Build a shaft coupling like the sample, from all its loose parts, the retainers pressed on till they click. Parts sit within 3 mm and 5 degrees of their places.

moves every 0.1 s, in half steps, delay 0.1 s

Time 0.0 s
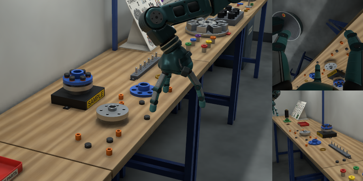C522 R527630557500600500405500531148t500416653i573542653m427542653e568552588

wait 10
R498500501
R494502502498498501500
R486508508496496505500
R477512512492494509500
R465514516490490513500
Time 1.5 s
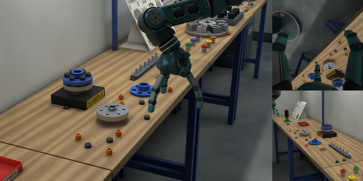C522 R525631558498600498404498529148t500416653i573542653m427542653e568554589

R457516522488486517500
R450520530487484520500
R442520536485482524500e496540535
R439524545485478526500e498554541
R438522551484474529500e499554546
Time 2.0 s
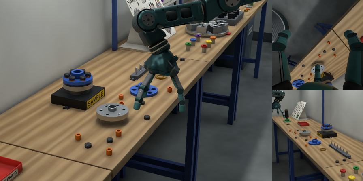C522 R512636565482597484403484516148t500416653i573542653m427542653e566561596

R440522560485472531500e504554552
R443520567488468534500e509556556
R449520575490464537500
R459518583493462538500
R471516591496462538500
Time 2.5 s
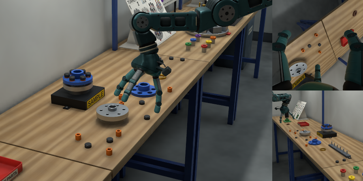C522 R497641582462585465411456491148t500416653i573542653m427542653e567575610

R483514598500458537500
R496516602507456537500
R511516606512456536500
R527518610515454534500
R539516610519454529500
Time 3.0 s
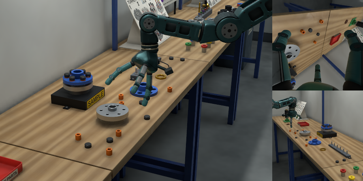C522 R495645609452573451439432458148t500416653i573542653m427542653e576593625

R555518611523454525500
R567518610528456521500
R578520609532458516500
R587518607536460511500
R596516606538464504500
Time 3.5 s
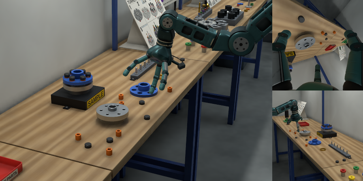C522 R512649639459576450477439425148t500416653i573542653m427542653e592608637

R602514604539466499500
R607510600540470493500
R609504593539476489500
R612500587538480484500
R610494578536484481500
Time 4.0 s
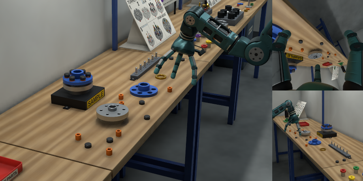C522 R541652666474592471499470405148t500416653i573542653m427542653e609618640

R604490567532488479500
R596488556526490478500
R585488544522494479500
R573488535517496482500
R559488526514496485500
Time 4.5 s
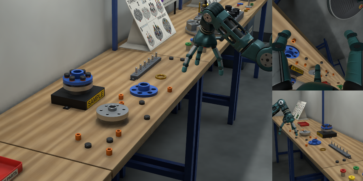C522 R567649682492600494505494400148t500416653i573542653m427542653e621623638

R544490519510498487500
R528494511507500492500
R514498505
hold
hold
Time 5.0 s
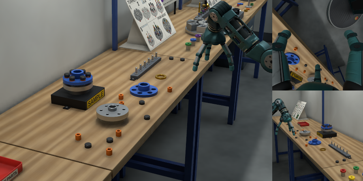C522 R576648686500600500506500400148t500416653i573542653m427542653e624625637

hold
B503500498
B510500494
B522500487
B534499479
B544499472
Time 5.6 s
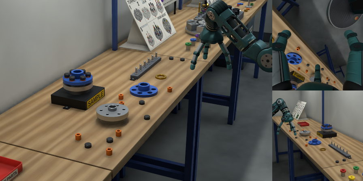C522 R573647690499600500503500400148t500416653i573542653m427542653e621625639

B552498468
B559498465
R501500502 B565498462
B567498461
B567497459
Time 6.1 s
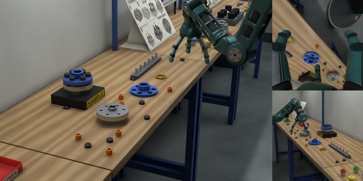C522 R554647712499600500490500400148t500416653i573542653m427542653e597625655

B565497460
R501500502 B561498464
B555498469
B548499471
B538499477
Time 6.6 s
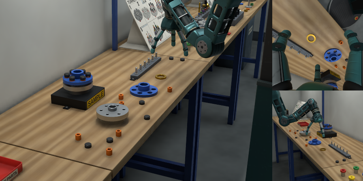C522 R538648739500600500477500403148t500416653i573542653m427542653e572625676

B527499484
R502498496 B515500491
hold
hold
hold
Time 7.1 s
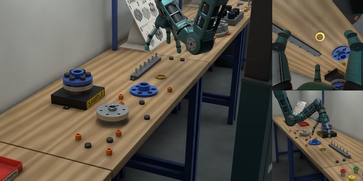C522 R534648747500600500473500404148t500416653i573542653m427542653e564624685

R502498499
hold
hold
hold
hold
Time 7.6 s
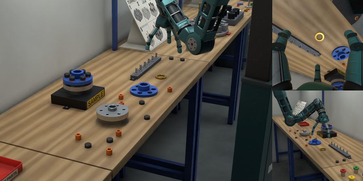C522 R534648747500600500473500404148t500416653i573542653m427542653e564625685

R497506492t500502500i498499500m502499500
R489516488t500508500i493496500m507496500
R485528486t500512500i490494500m510494500
R485536486t500511500i490494500m510494500
R487540490t500508500i491495500m509495500
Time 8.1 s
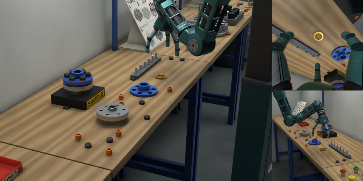C522 R532652745500600500473500404132t500425653i565537653m435537653e564625683

R490538490t500505500i491495500m509495500
R492532493t500505500i491495500m509495500
R495522496t500506500i491495500m509495500
R497512500500498500500t500507500i491495500m509495500
Rt500508500i490494500m510494500
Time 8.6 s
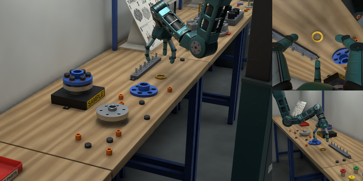C522 R530660743500600500473500404106t500435653i552530653m448530653e566626680

R500500500500500500500t500508500i490494500m510494500
Rt500508499i490494498m510494498
Rt500508500i490494493m510494493
R500500500t500508500i491495491m509495491
Rt500510500i495497494m505497494
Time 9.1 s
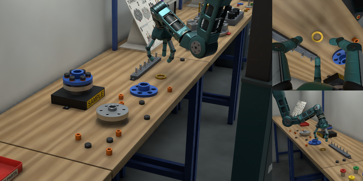C522 R530660743500600500473500404074t500447652i536521649m464521649e566626680

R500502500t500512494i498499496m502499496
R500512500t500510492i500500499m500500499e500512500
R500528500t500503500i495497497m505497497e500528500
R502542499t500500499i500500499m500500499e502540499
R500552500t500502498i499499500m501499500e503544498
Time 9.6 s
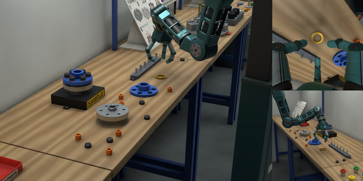C522 R530664743500600500473500404058t500460648i531518643m469518643e566629680

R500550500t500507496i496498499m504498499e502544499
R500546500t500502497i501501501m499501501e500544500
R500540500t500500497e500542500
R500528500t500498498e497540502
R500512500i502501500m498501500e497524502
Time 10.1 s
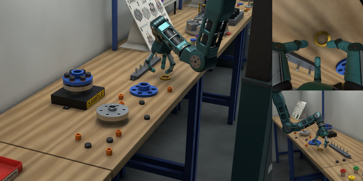C522 R530677743500600500473500404056t500463644i531518643m469518643e567640679

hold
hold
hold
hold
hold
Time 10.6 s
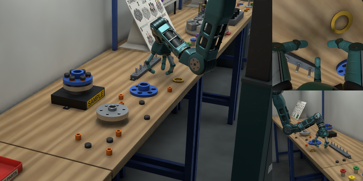C522 R530677743500600500473500404058t500462643i532519643m468519643e566643680

R512494493
R529488486
R553490473
R568494464
R571500462
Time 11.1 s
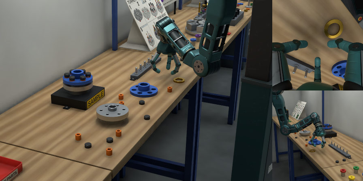C522 R538676739500600500473500404058t500462643i532519643m468519643e570644676

R564506465
R544512475499498498500
R526514485
hold
hold
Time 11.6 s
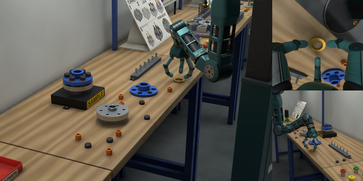C522 R550678732500600500474500403058t500462643i532519643m468519643e579646665

R500500500
hold
R500502500
R498512501
R500522500
R499526498
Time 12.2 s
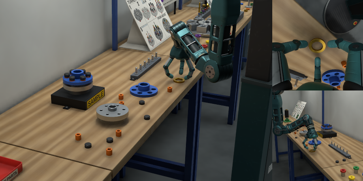C522 R550679732500600500474500403058t500462643i532519643m468519643e580646665

R500524500
R500518500
R500512500
hold
R499506498500500500500
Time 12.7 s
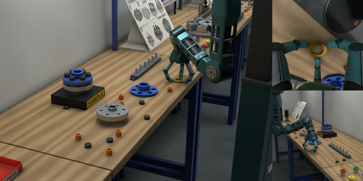C522 R550683732500600500474500403058t500463643i532519643m468519643e581646663

Rt500504496i495497494m504497494
Rt500505494
Rm504498494
Ri497498498m504498498
R500500500t500500502i499500500m501499500
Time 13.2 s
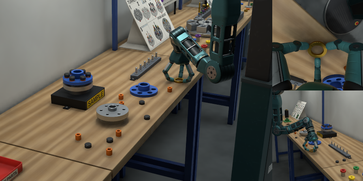C522 R550684732500600500474500403048t500467637i528516637m472516637e581646663

Rt500500504i497498499m503498499
Ri497498499m503498499
Rt500503500i495497497m506497497
Rt500505496
Rm505497498
hold
Rt500503498
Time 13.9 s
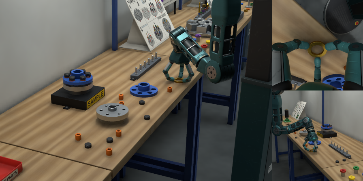C522 R550684732500600500474500403045t500468638i526515636m474515636e581646663

R500500500
R500496500
R500490500
R498484501t500503499i495496498m505496498
R500478500
R500474500t500504498i494496497m506496497
R500468500i494496497m506496497
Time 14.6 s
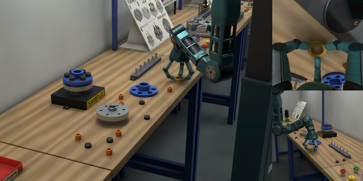C522 R550681732500600500474500403045t500468638i526515636m474515637e580646664

R500464500i494496497m506496497
R500472500i494496497m506496497
R500486500i494496497m506496497
hold
hold
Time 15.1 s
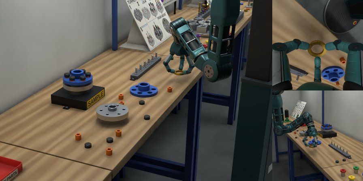C522 R550674732500600500474500403045t500468638i526515636m474515637e579646666

hold
R488490484500496500500
R474478462500490500500i494495497m506495497
R455476436500484500500i494495497m506495497
R442480418500476500500i495495497m506495497
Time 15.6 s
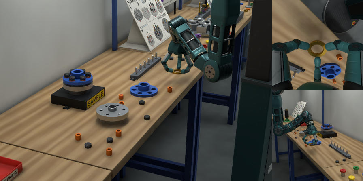C522 R546671727500600500479500402045t500468638i526515636m474515637e579646665

R437482412498472501500i495495497m506495497
R437484412498468501500i495495497m506495497
R436488410497466500500i495495497m506495497
R433488410497466500500i495495497m506495496
R433490410498466501500i495495497m506495496
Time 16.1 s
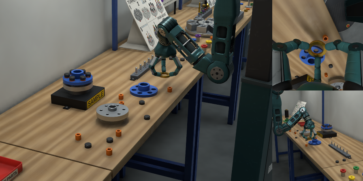C522 R529667704501600501506501400045t500468638i526515636m474515637e581646664

R435492409498466501500i495495497m506495496
R435492409498466501500i495495497m506495497
R436494410496468501500i495495497m506495497
R436496410496472501500i495495497m506495497
R437496408497476500500i495495498m506495497
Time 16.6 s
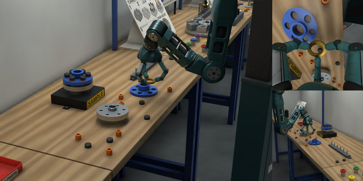C522 R512665680500600501535501406045t500468638i526515636m474515637e574645665

R435494406498478501500t500505498i495495498m506495497
R434494407498480501500i495495498m506495497
R432496408498484501500i495495497m506495497
R432498408498486501500i495495497m505495497
R431502410498488501500i495495497m505495497
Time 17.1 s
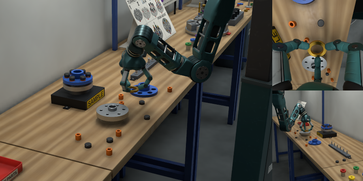C522 R495664656500600501551501414045t500468638i526515637m474515637e558643659

R433504413498492501500i495495497m505495497
R441504424i495495497m505495497
R452506436i495495497m505495497
R468510454498502501500i495495497m505495497
R481512471i495495497m505495497
